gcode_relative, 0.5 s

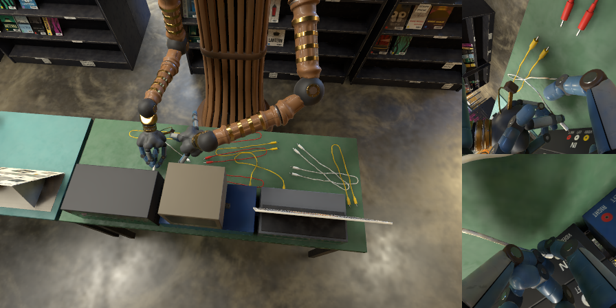R 630 -319 841, 61 2 -79, 79 0 61, 0, tips 0 17 152, 9 1 178, 0 -24 111, -10 1 178. L 534 -181 917, -35 -53 -77, 4 81 -58, 26, tips 0 23 163, 144 0 160, 0 -23 163, -146 0 158. Base. Camera 1098 121 2061, -41 -6 -91, -9 100 -3

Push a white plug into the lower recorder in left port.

T1 G91 G1 X15.1 Y-0.5 Z-1.8 A-0.6 B-0.1 C-0.1 S0.0
T2 G91 G1 X2.5 Y-4.2 Z-0.8 A0.5 B0.8 C-1.4 S26.1
